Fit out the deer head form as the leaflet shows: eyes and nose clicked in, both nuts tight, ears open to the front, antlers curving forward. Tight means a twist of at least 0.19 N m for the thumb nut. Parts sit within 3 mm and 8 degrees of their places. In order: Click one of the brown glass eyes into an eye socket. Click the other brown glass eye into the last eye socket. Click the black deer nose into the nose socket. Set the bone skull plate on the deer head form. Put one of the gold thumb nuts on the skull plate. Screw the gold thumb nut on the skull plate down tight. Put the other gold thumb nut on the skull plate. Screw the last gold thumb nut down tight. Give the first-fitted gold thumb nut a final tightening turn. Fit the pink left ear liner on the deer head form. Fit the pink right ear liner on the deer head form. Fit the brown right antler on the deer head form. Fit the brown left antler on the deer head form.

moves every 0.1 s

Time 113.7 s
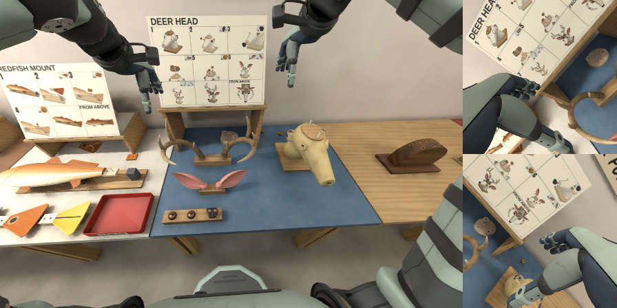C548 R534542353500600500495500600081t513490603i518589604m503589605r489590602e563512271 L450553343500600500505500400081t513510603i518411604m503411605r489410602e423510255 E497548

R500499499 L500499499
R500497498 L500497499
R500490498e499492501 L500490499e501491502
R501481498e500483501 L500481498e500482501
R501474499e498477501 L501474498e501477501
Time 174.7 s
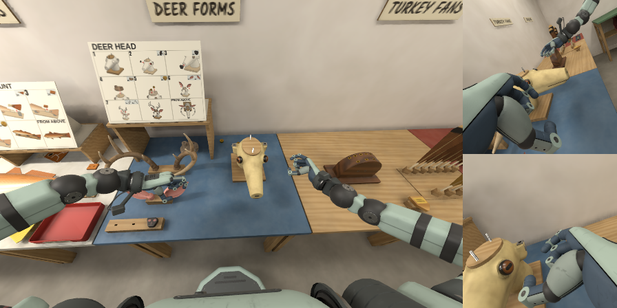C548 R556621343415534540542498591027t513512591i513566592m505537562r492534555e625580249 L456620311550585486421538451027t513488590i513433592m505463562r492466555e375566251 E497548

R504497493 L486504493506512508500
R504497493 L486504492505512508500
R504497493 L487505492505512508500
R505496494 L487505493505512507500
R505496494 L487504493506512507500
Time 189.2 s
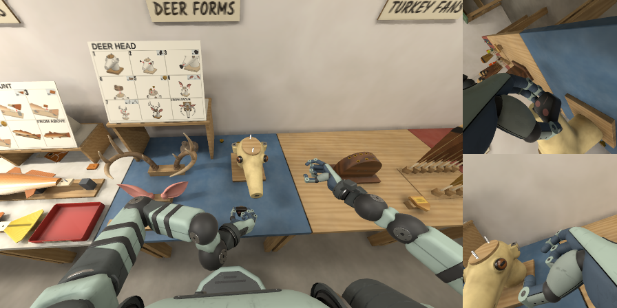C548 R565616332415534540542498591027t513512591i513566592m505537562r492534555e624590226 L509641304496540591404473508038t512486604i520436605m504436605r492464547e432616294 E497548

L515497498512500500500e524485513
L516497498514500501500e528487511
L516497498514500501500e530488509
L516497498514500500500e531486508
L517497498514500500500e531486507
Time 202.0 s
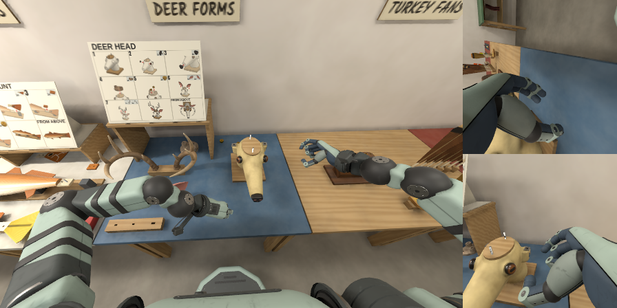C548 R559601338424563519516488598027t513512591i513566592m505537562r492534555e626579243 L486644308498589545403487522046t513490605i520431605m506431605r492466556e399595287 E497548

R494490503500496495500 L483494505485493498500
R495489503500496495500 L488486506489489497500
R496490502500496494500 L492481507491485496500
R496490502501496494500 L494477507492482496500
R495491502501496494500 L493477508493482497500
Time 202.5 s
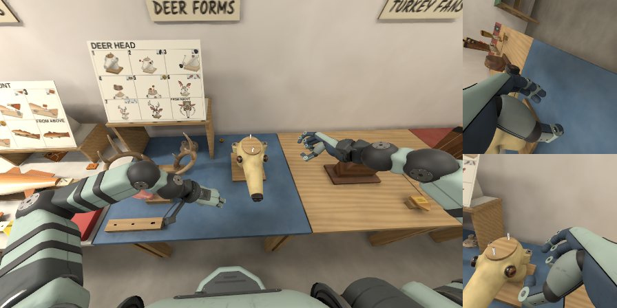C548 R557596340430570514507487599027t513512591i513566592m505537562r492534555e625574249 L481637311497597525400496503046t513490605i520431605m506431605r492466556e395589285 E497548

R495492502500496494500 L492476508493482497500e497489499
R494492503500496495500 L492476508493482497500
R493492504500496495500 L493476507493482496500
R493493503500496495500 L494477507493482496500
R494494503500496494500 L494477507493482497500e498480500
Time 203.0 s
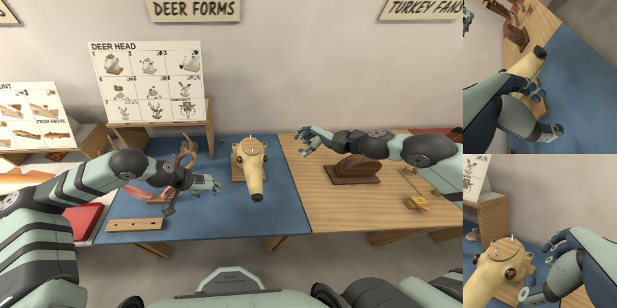C548 R554594341435576510500487599027t513512591i513566592m505537562r492534555e623569255 L478627314496599513403500474046t513490605i520431605m506431605r492466556e394583284 E497548

R493495503500496494500 L494476507493482497500
R493496504500496494500 L493477506494481497500e497478498
R492496504500496495500 L491478505495481497500e496477495
R492497504500496495500 L489481502497481498500e495476493
R492497504500496494500 L488484500499481499500e495475492
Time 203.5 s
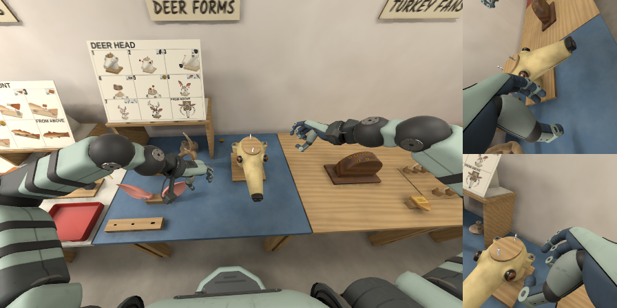C548 R551592344443582505490488599027t513512591i513566592m505537562r492534555e621563261 L474614317500600501419500441046t513490605i520431605m506431605r492466556e392570282 E497548

R492497504500496494500 L487485499500481500500e496472490
R493498504500496494500 L486485498500480500500e497471489
R493497504500496495500 L487485498500480500500e500471490
R493496504500497495500 L487485499500480500500e502470490
R493498504500497495500 L487486499500481500500e504470490
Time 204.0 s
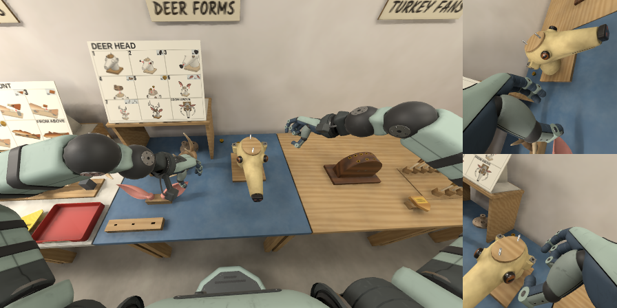C548 R548591347452587501482490598027t513512591i513566592m505537562r492534555e617558267 L467607318500600500445500416046t513490605i520431605m506431605r492466556e391555277 E497548

R492497504501496494500 L488485499500481500500e506469490
R492497503500496494500 L488485498500481500500e509469490
R492497504500496494500 L488485498500480500500e510468488
R493497504500496495500 L488485497500480500500e512468487
R493497504500496495500 L488485497500480500500e513469486
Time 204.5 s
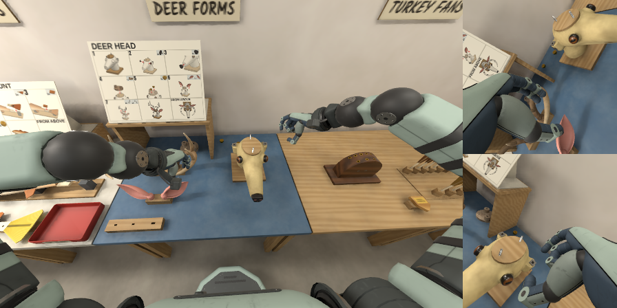C548 R545590349461592497474492596027t513512591i513566592m505537562r492534555e612553273 L461599317500600500478500403046t513490605i520431605m506431605r492466556e395539270 E497548

R493497504500496495500 L488486497499481498500e510475485
R492497504500496494500 L488488497498482495500e504483484
R492497504501496494500 L488491496497484492500
R491497504501496495500 L488492495496485489500
R492497504500496495500 L488492495496485488500
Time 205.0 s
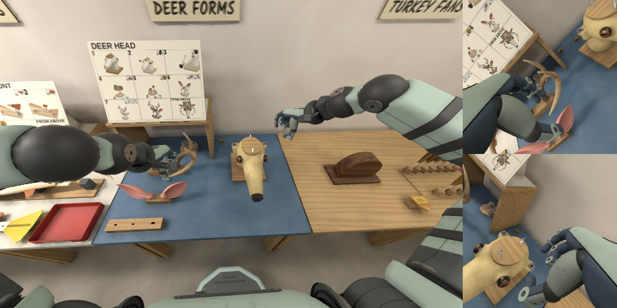C548 R541589352470595495467494594027t513512591i513566592m505537562r492534555e606548278 L455593316511599497509496400046t513490605i520431605m506431605r492466556e395532263 E497548

R492497504500496494500 L489492495495485488500
R492497504500496494500 L490492495495486488500
R492498503500496495500 L490493495496486488500
R493498503500497495500 L490494495496486489500
R494498503500497495500 L491494495496487490500
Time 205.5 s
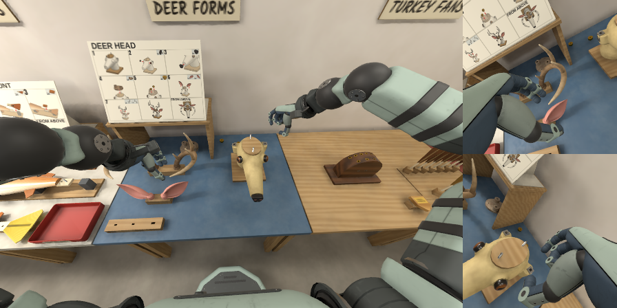C548 R538588355480598493460498592027t513512591i513566592m505537562r492534555e600543282 L451590314533594495532484407046t513490605i520431605m506431605r492466556e389536257 E497548

R496498502500497496500 L494494496497490492500
R498499501 L496496497498493494500
R499499500500499499500 L498498498
L500499498500499499500
hold
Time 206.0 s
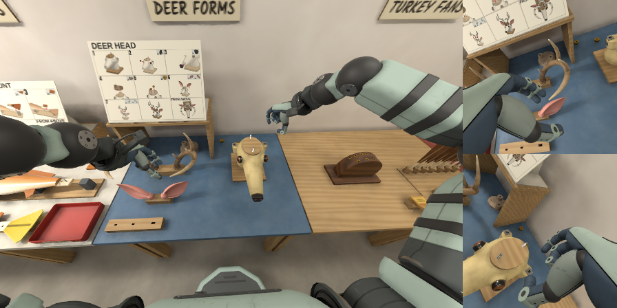C548 R536588356484598492457500590027t513512591i513566592m505537562r492534555e597541284 L449588313542590496541477411046t513490605i520431605m506431605r492466556e387538254 E497548

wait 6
Ri500501500
Rt501498504i500504505m500500505
Rt502491511i502512512m499505522
Rt501483513i503518512m499526538
Rt499481509i506515507m500546536
Rt501485502i505507502m500544520
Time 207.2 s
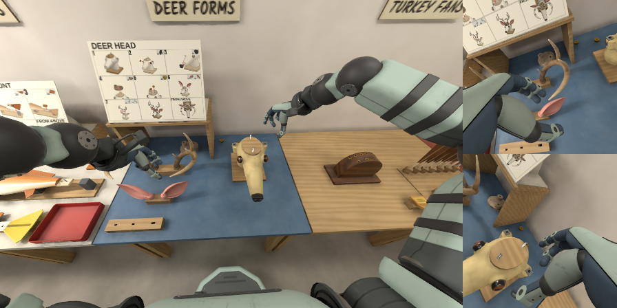C548 R536588356484598492457500590063t514497604i516586605m503558600r492534555e597541284 L449588313542591496540477411046t513490605i520431605m506431605r492466556e387538254 E497548

Rt499493499i504504499m502531505
Rm501514500
hold
hold
hold
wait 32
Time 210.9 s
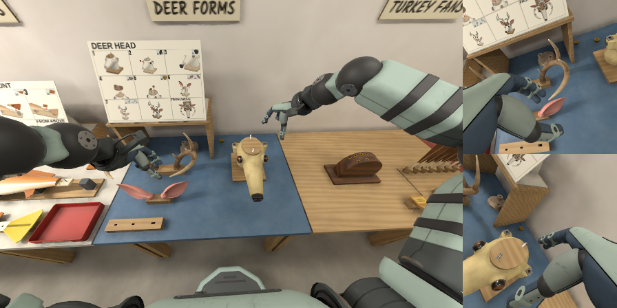C548 R536588356484598492457500590081t513490603i520588605m505589606r492534555e597541284 L449588313542590496540477411046t513490605i520431605m506431605r492466556e387538254 E497548

hold
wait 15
B503502500
B511507500
L500500500 B522514499
B533521499
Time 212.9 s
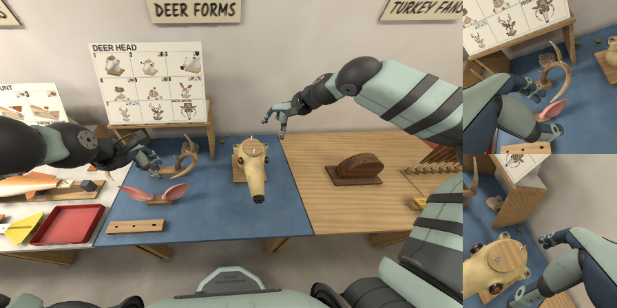C548 R536587357484598493457500590081t513490603i520588605m505589606r492534555e595541286 L449588314542591497541478411046t513490605i520431605m506431605r492466556e386538257 E497548

B542527499
B548532499
B551534498
B552534498
B552533499
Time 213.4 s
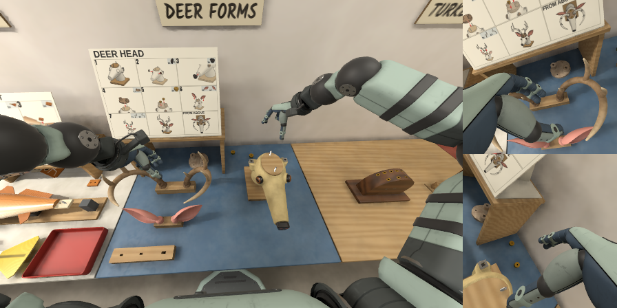C549 R537588356484598492457501590081t513490603i520588605m505589606r492534555e598541283 L449588313543590496540477411046t513490605i520431605m506431605r492466556e388538254 E497548

B550532499
B543528499
B536524499
B527518499
B516511499
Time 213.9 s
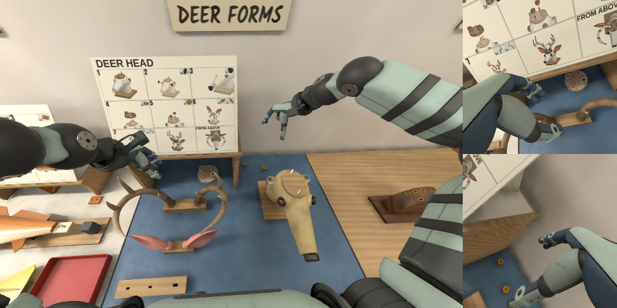C549 R537588355484598492457501590081t513490603i520588605m505589606r492534555e598541283 L449588312543590496540477411046t513490605i520431605m506431605r492466556e387538254 E497548

hold
hold
hold
hold
hold
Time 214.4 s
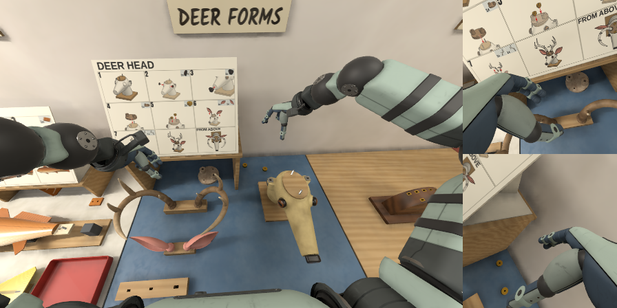C548 R536587356484598492457500590081t513490603i520588605m505589606r492534555e596541285 L449588313542591497540478411046t513490605i520431605m506431605r492466556e386538255 E497548

hold
hold
hold
hold
hold
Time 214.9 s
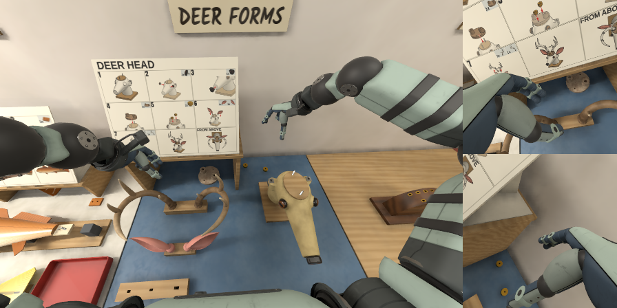C548 R536588356484598492457500590081t513490603i520588605m505589606r492534555e597541284 L449588313542591496540477411046t513490605i520431605m506431605r492466556e387538254 E497548

hold
hold
hold
hold
hold
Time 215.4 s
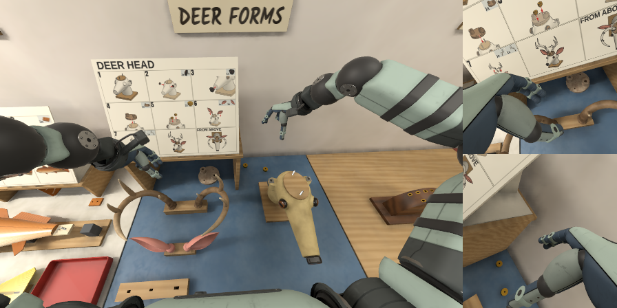C548 R536588356484598492457500590081t513490603i520588605m505589606r492534555e597541284 L449588313542590496540477411046t513490605i520431605m506431605r492466556e387538254 E497548

hold
hold
hold
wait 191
R499502500t500504501i500499500 L500504499499500499500
R499504501t500509502i500496501m500496500 L499509500498499499500i500501500
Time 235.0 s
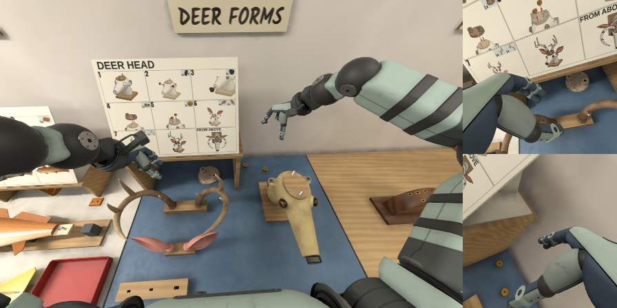C548 R536588356484598492457500590081t513490603i520587605m505589606r492534555e597541284 L449589313543590496540477411046t513490605i520431605m506431605r492466556e387538254 E497548

R498507503t500512501i500493500m500493500 L497515501497498498500
R497510505t500512501i500492500m500490500 L497519503497498497500
R496513506t500510500i500493499m500489500 L497524504495497496500
R496514507t500510500i500493499m500489500 L496528504494497496500
R496515507t500510500i500492500m500489500 L496529504494497495500
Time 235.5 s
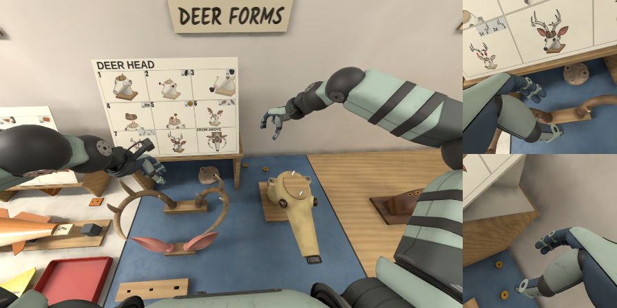C548 R535595360484598492457500590053t513508605i519574605m505574605r492534555e596543287 L447601315549587490543466416045t513490605i520432605m506431605r492466556e385543257 E497548

R496515507t500504500i500490500m500489500 L496529504495497495500
R496514506t500503500i500495500m500495500 L496529504496496495500
R497514506t500502500i500496500m500496500 L497528504496495495500
R497515507i500499500 L497524506499494495500
R497515508t500505499i500498500m500497499r500500498 L496521507501492495500
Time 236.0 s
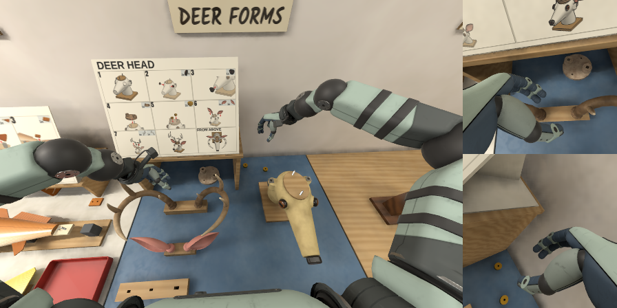C548 R533603364484598492457500590040t513513605i519566606m505566606r492534555e593546290 L446615318557581490546458422045t513490605i520432605m506431605r492466556e383551260 E497548

R496515507t500501500m500499500r500500501 L496519507503490495500
R496515507r500500501 L496518506503490495500
R496515506500499500500r500500501 L497517507504490495500
R496515506 L497517509505490496500
R496514507 L498517510506490498500
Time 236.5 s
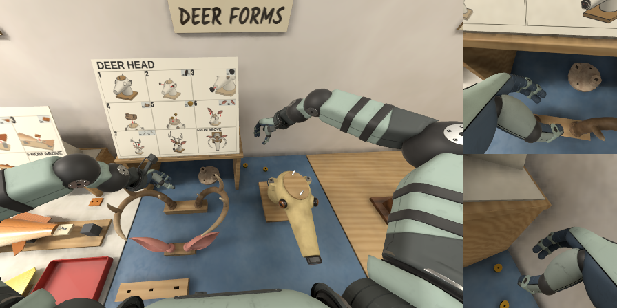C548 R531610367484598492456501590038t513514605i519565606m505565606r492534556e590550294 L444624323564577504555458428045t513490605i520432605m506431605r492466556e380558260 E497548

R496514508 L497516511507490500500
R496514507 L497517511507491501500
R496515507 L497516512507493501500e502511510
R496515507 L497514512507496504500
R496515506 L498511513507500507500
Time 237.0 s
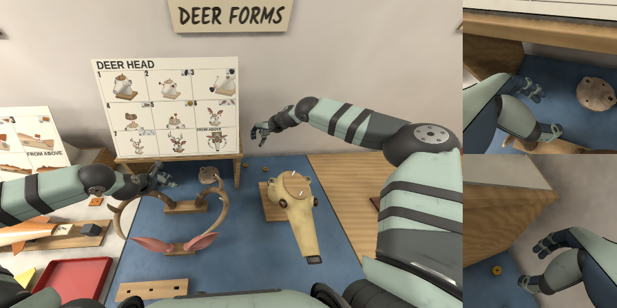C548 R528619372484598492456501590038t513514605i519565606m505565606r492534556e586554298 L442633331560577522566469431045t513490605i520432605m506431605r492466556e381562264 E497548

R496515504 L500510513507502509500
R497516502 L500510512506503510500
R497517501 L502510511506504510500
R497517501e496514506 L502509512506504510500
R497517501 L503508511505505510500
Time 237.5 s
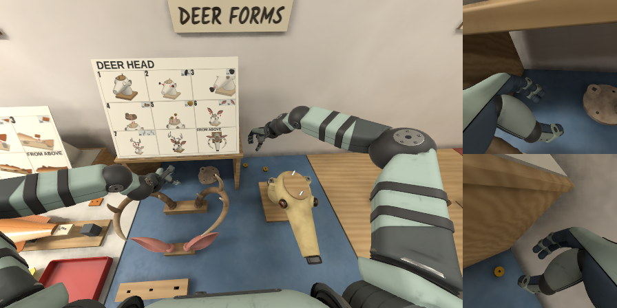C548 R526628374484598492456501590038t513514605i519565606m505565606r492534556e584559301 L442639338547584528565488425045t513490605i520432605m506431605r492466556e386563272 E497548

R497518501 L503506510504505510500
R497518500 L504505509504505509500
R497517500 L504505509504505509500
R497516501 L504506508504506510500
R497515502 L504506508504506510500
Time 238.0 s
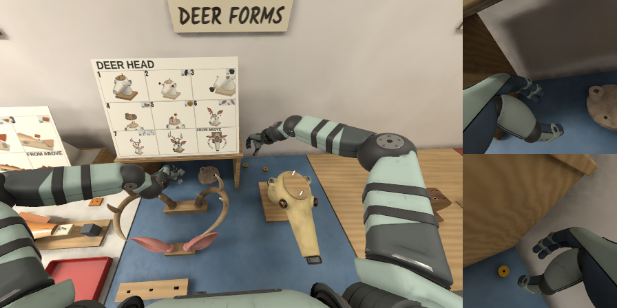C548 R524637375484598492456501590038t513514605i519565606m505565606r492534556e582564303 L444642343535589529557505418045t513490605i520432605m506431605r492466556e391563279 E497548

R497515501 L504505508503505509500
R497513500 L504505506502504508500
R498510499 L503503505502503506500
R499507500 L502502503502502504500
hold
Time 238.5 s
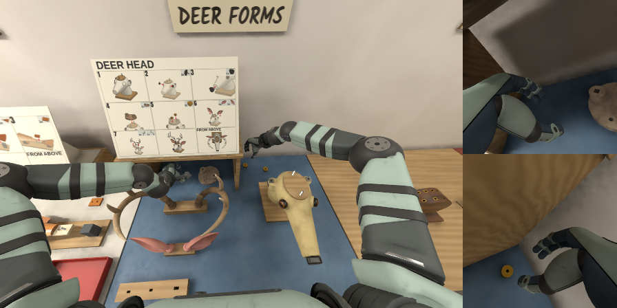C549 R523643376484598492456501590038t513514605i519565606m505565606r492534556e580568305 L445644346527591531551514415045t513490605i520432605m506431605r492466556e395563284 E497548

hold
hold
hold
Le508489505
Le515479508
Le520476509
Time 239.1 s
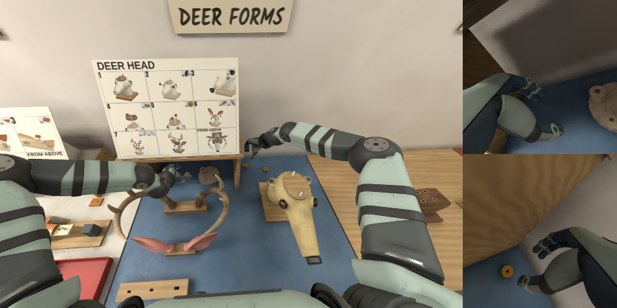C548 R523643376484598492456501590038t513514605i519565606m505565606r492534556e580568305 L445645346527591531551514415045t513490605i520432605m506431605r492466556e399560286 E497548

R501500498 Le522477509
L501499499e524478509
Le518484507
hold
hold
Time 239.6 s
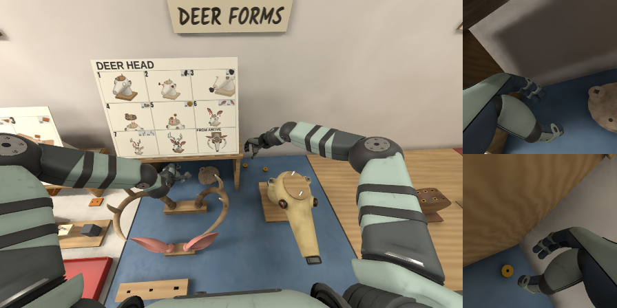C549 R523643376484598492456501590038t513514605i519565606m505565606r492534556e580568305 L445645346527591531551514415045t513490605i520432605m506431605r492466556e407550289 E497548

hold
hold
Re494494501
Re489486502
Re487483502
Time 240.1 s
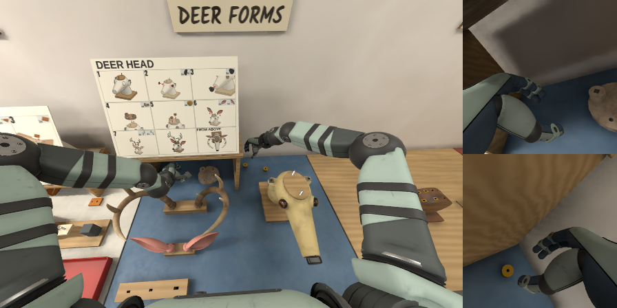C549 R523643376484598492456501590038t513514605i519565606m505565606r492534556e578565305 L445644346527591531551514415045t513490605i520432605m506431605r492466556e407550288 E497548

Re486484502
Re484486502
Re483486501
Re482487501 L500499499
Re481489502
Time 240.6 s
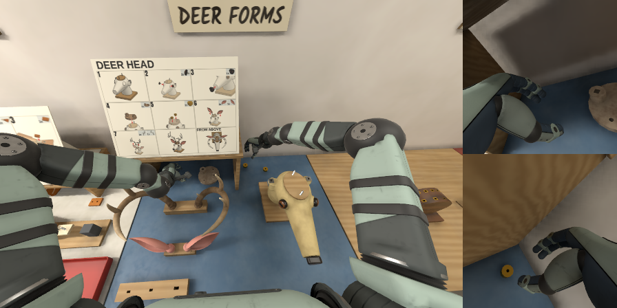C549 R523643376484598492456501590038t513514605i519565606m505565606r492534556e571556305 L445644346527591531551514415045t513490605i520432605m506431605r492466556e407550288 E497548

Re484493502
hold
hold
hold
R501501499 L502500500500501501500
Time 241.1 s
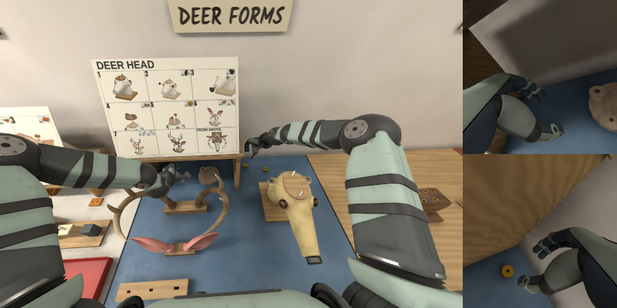C549 R523643376484598492456501590038t513514605i519565606m505565606r492534556e567554305 L445645346527591531551514415045t513490605i520432605m506431605r492466556e407550288 E497548

R500503500 L503502502501501501500
R498506501 L504504505501502501500
R497508501 L505506507501502501500
R497509501 L507508508502502501500
R498510501 L508509509502502501500
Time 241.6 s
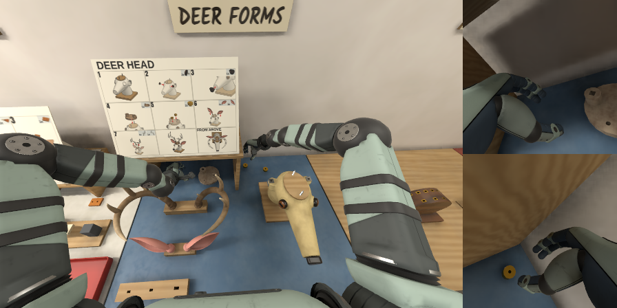C549 R522647377484598492456501590038t513514605i519565606m505565606r492534556e566557306 L447648350526591532548517414045t513490605i520432605m506431605r492466556e410553291 E497548

R499511501 L509509509502503501500
R499512501501500500500 L509509509502503501500
R498512500 L507509510502502499500
R497512499 L506509510502502496500
R497512499 L505509511503502495500
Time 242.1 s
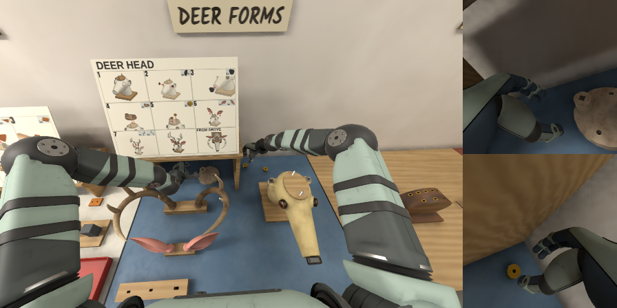C549 R521653377484598492456500590038t513514605i519565606m505565606r492534556e564562308 L451653355529590534545518413045t513490605i520432605m506431605r492466556e413558295 E497548

R497511500 L505509511503502494500
R498511500 L505508512503502494500
R498511500 L506508512502502494500
R499511500 L507509511502502495500
R500511500 L507510509502502496500
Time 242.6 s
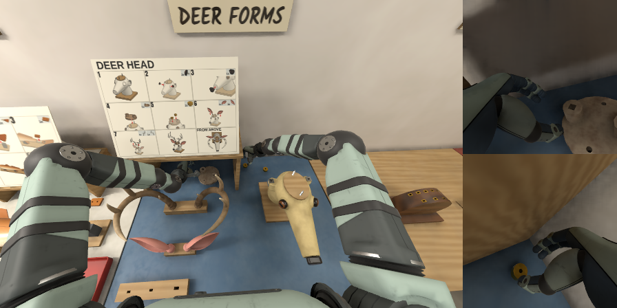C549 R520660378484598492456500590038t513514605i519565606m505565606r492534556e562567309 L455658362539585536543518412045t513490605i520432605m506431605r492466556e414564297 E497548

R500512499 L509511507501501497500
R500512499 L511510506
R500512499 L512510505
R501511499 L511511505
R500510499 L510509505
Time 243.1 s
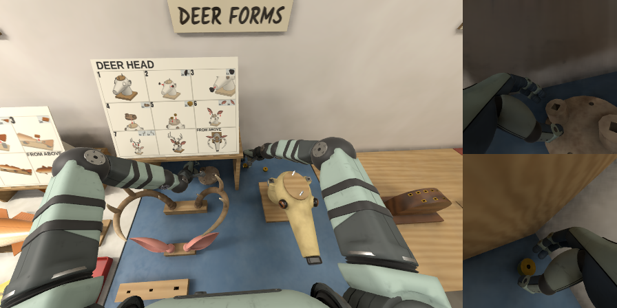C549 R520666378484598492456500590038t513514605i519565606m505565606r492534556e561573310 L460664366541584536543517411045t513490605i520432605m506431605r492466556e418570300 E497548

R500509499 L509509503
R500507498 L507506502
R500505498 L504504501
L502502500t499500500
R500500499 L501502499
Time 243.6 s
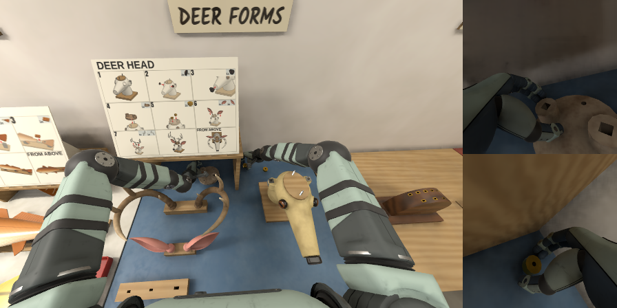C548 R519669378484598492456500590038t513514605i519565606m505565606r492534556e560576310 L462666368541583537543517412045t513489605i520432605m506431605r492466556e421574301 E497548

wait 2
Lt499497500i500503500m500503500
Lt499495500i500505500m500505500
hold
Lt499496500i500505500m500505500
Lt499496500i500505500m500505500
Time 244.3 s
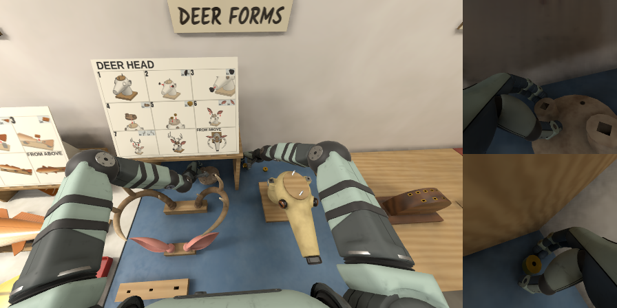C548 R519669378484598492456500590038t513514605i519565606m505565606r492534556e560576310 L463666367541583536543517411036t514485605i520437606m506437605r492466556e421574301 E497548

Lt499496500i500505500m500505500
Lt498496500i500506500m500505500
Lt498495500i500501500m500505500
Lt498495500m499500500
Lt499489497i499507498m500505498r500500499
Lt500479493i499514496m499510496r500500497
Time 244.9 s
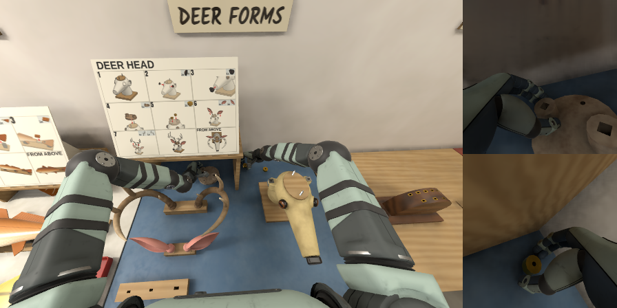C549 R519669378484598492456500590038t513514605i519565606m505565606r492534556e560576310 L463666367541583536543517412027t514481605i520440606m505441605r492466556e421574301 E497548

Lt502471488i498518494m500516493
Lm499515494
Lt501475491i498515496m500513495r500500498
Lt500481494i498512497m500511497r500500498
Lr500500498
Lt500480494r500500498
Lt500478493m500512496r500500498
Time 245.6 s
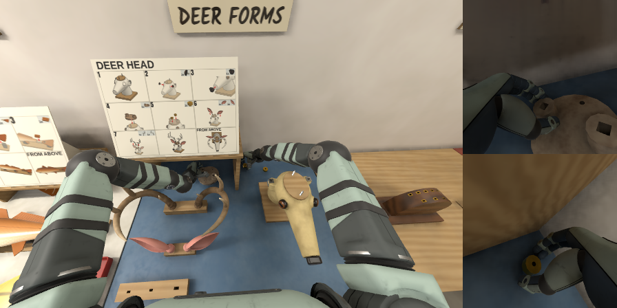C549 R519669378484598492456500590038t513514605i519565606m505565606r492534556e560576310 L463667367541584536543517412024t514480604i520443605m505442605r492466551e422574301 E497548

Lt501475492i498514496m499513495r500500498
Rt500504500i501496500m500496500 Lt501471489i498516495m499515494r500499498
Rt500506500i501495500m500495500
Rt500506500i500495500m500494500 Lr500499499
Rt500506500i500494500m500494500 Lr500499499
Rt500506500i500494500m500494500
